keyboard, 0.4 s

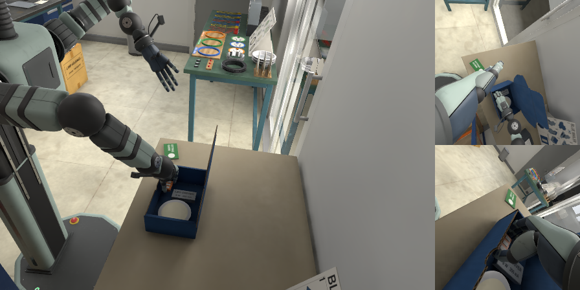R -112 760 708, 0 100 0, 13 0 99, 37, tips 12 14 105, 17 64 105, 3 64 105, -10 58 102. L -112 416 870, 62 23 -75, -19 -88 -43, 25, tips 46 -87 62, 23 -120 81, 4 -129 86, -15 -122 82. Base. Camera 1628, 6 62 78, 100 -9 0

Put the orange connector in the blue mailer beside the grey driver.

R> f22 s1 x15
